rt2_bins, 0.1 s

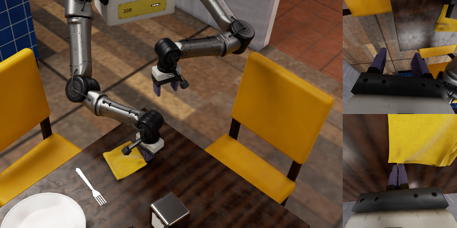R 590 -176 779, 0 0 -100, -92 -38 0, 1. L 447 -54 952, 0 1 -100, 5 -100 -1, 60. Base. Camera 1572 -628 2103, -62 33 -71, 42 90 6

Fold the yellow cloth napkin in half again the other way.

0 128 128 129 128 128 128 255 128 128 128 128 128 128 92 128 128 128
